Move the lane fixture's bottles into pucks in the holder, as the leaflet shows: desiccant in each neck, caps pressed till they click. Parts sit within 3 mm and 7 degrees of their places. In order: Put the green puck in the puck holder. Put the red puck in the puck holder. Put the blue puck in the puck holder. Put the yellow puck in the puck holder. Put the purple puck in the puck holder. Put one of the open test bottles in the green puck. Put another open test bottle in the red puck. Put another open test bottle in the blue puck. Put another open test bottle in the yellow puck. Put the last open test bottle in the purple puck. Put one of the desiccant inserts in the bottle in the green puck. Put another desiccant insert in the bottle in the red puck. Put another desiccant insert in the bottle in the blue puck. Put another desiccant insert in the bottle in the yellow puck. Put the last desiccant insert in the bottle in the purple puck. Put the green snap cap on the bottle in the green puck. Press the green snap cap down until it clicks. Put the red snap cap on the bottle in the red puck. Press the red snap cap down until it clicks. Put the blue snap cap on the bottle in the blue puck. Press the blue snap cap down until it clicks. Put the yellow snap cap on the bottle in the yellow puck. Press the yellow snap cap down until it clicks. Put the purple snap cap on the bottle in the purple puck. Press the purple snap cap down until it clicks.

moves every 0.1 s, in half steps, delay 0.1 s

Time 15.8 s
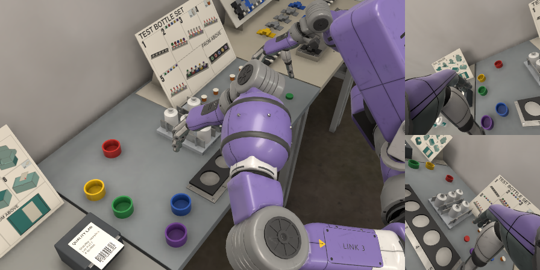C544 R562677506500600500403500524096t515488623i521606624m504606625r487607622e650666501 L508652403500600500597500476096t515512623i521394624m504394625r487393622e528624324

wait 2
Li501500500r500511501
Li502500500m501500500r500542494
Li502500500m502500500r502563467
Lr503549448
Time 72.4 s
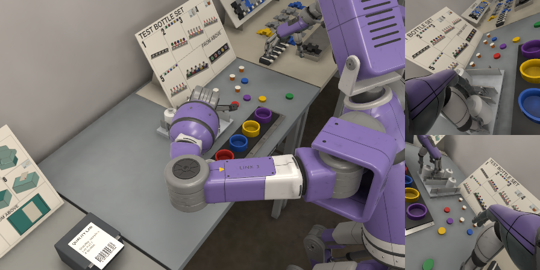C544 R579687548500600500401500511096t515488623i524605624m506606625r490540566e674650528 L507710478500600500515500401039t515482625i524427626m506428625r490460565e498658380

Lt501491498i499504499m500503499r500500498
L500490500t501483496i499508498m500507498r500500497
L500476500t502481496i499510498m500508498r500500497
L500452500t502480495i499513497m500511497r500500497
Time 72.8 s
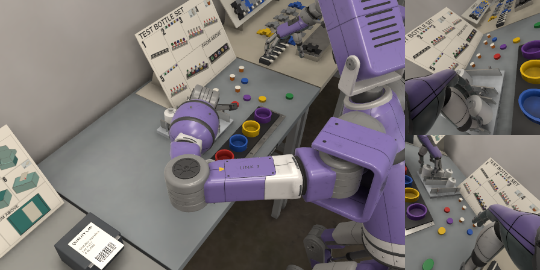C544 R579687548500600500401500511096t515488623i524605624m506606625r490540566e674651528 L507707478500600500515500401036t515479624i524427626m506428625r490460563e498657380

L502438496r500500497
L509446484r500500497
L520462469500502500500r500499497
L538486447500506500500
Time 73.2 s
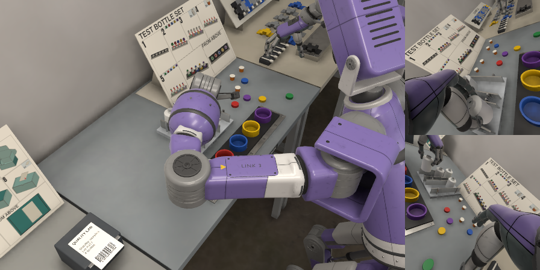C544 R579687548500600500401500511096t515488623i524605624m506606625r490540566e674651528 L509697475500600500514500401035t515479624i525428625m507429625r490459559e498652377

L550502428500508500500e508496430
L554516419500508500500r500499498e513500423
L552524424500508500500
L535528448499508497500
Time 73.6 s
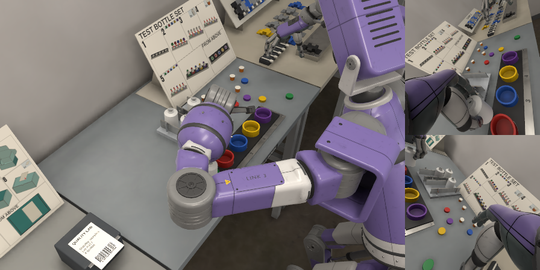C544 R579687548500600500401500511096t515488623i524605624m506606625r490540566e674650528 L520699459499600500509501400035t515479624i525428625m507429625r490458557e501653362

L518524473
L509516489
L503506497
hold
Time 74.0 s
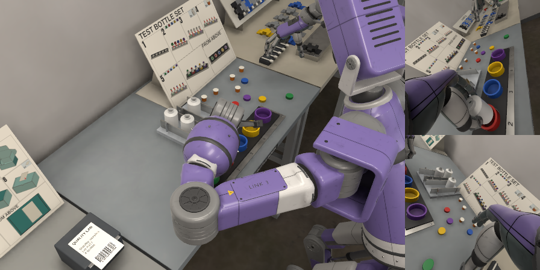C544 R579687548500600500401500511096t515488623i524605624m506606625r490540566e674650528 L523702455500600500507500400035t515479624i525428625m507429625r490458556e502654359

hold
L497508501
L496518500
L496532500
L498538499
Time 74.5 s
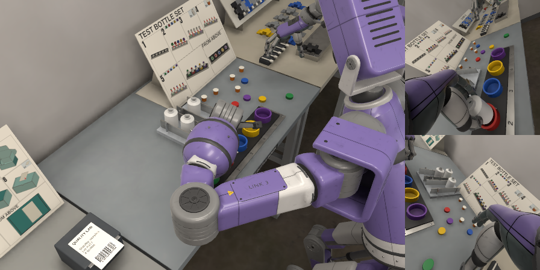C544 R579687548500600500401500511096t515488623i524605624m506606625r490540566e674650528 L522705455500600500507500400035t515479624i525428625m507429625r490458556e502656359

L500534500
L500522500
L500512500
L500504500
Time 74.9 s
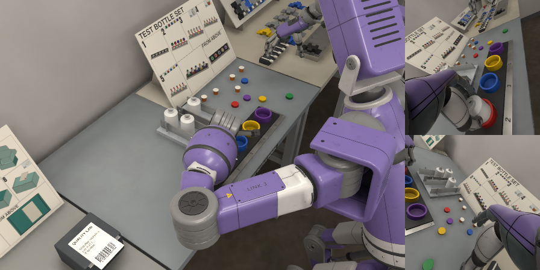C544 R579687548500600500401500511096t515488623i524605624m506606625r490540566e674650528 L522711455500600500507500400035t515479624i525428625m507429625r490458556e502659359

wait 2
L500500500t501490498i499506499m500505499
Lt499500500i500501500m500501500
Lt500501500i500499500m500499500
L500500500t500501500i500498500m500498500
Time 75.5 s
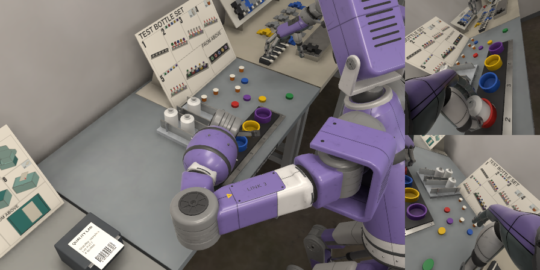C544 R579687548500600500401500511096t515488623i524605624m506606625r490540566e674650528 L522711455500600500507500400038t515482624i525428626m507429625r490458556e502659359

Lt500501500i500498500m500498500
L500496500t500502500i500497500m500497500
L500484500t500508500i500491500m500490500r500501504
L497468503t500513500i499487500m500486500r500501505
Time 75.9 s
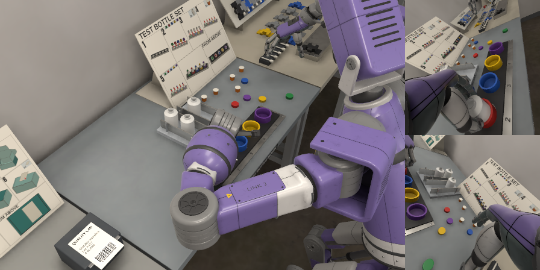C544 R579687548500600500401500511096t515488623i524605624m506606625r490540566e674650528 L522710455500600500507500400047t515485624i525422626m507423625r490458557e502658359

L482452521500498500500i499488500m500487500r500501505
L466444540500496500500r500501505e489470537
L448452560500492500500r500501505e485472555
L435468575499488502500
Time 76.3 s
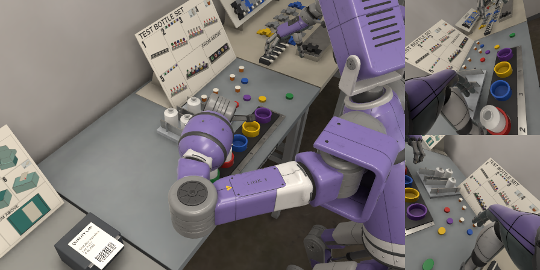C544 R579687548500600501401500511096t515488623i524605624m506606625r490540566e674650528 L515699463500600500510500400070t515496624i524411626m507411625r490460564e500653366

L430480583499486502500
L430488583500486500500
L431500579502488501500
L434512572501488503500
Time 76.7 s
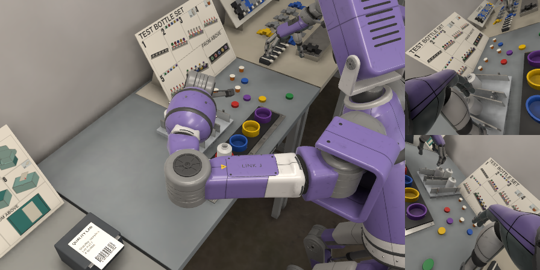C544 R579687548500600501401500511096t515488623i524605624m506606625r490540566e674650528 L500697481501600499519499402070t515496624i524411626m507410625r490460566e498652382

L455520548501492503500
L478526525501496503500
L492518509
hold
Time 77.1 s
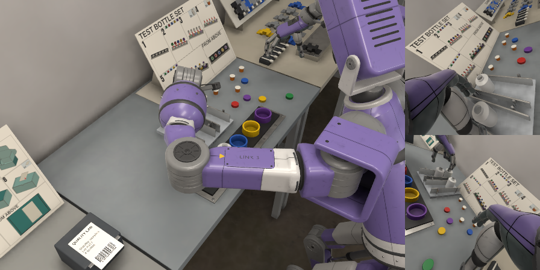C544 R579687548500600500401500511096t515488623i524605624m506606625r490540566e674650528 L494701488500600499523499403070t515496624i524411626m507410625r490460566e498654389

hold
hold
L500526500501500498500t500493500i500504500m499506500e500506500
L500548500t500487500i500510500m499511500
L500546500t500487500i500511500m500512500
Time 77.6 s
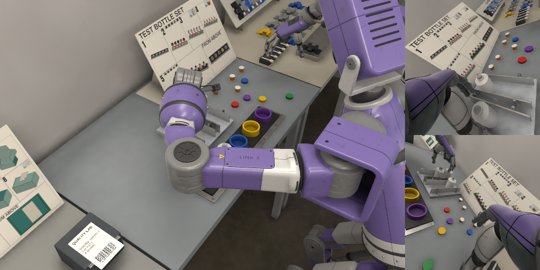C544 R579687548500600500401500511096t515488623i524605624m506606625r490540566e674650528 L494704488500600500523500403064t515492624i524413626m506414625r490460566e498656389

L501532498t500489500i500511500m500512500
L500516500t500490500i500512500m500512500
L500506500t500492500i500506500m500505500
Lt500499499i500502499m500501499
